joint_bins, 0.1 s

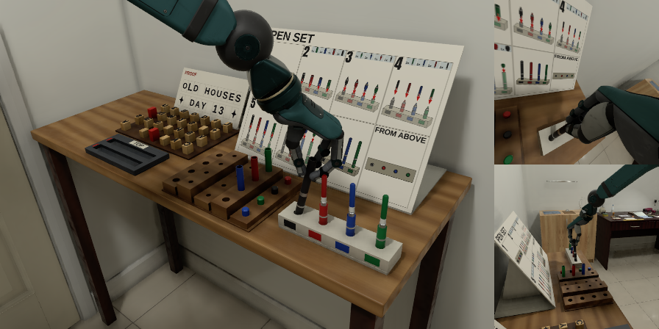R joints 22 40 87 22 13, 668 -217 918, -4 17 -98, 84 -53 -13, 1, tips 16 38 124, 25 52 126, 6 56 125. Torso joints 605. Camera 322 -692 1257, 39 78 -48, 88 -48 -7

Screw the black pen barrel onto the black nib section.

128 125 136 117 125 0 128 128 128 128 128 128 128 128 128 128
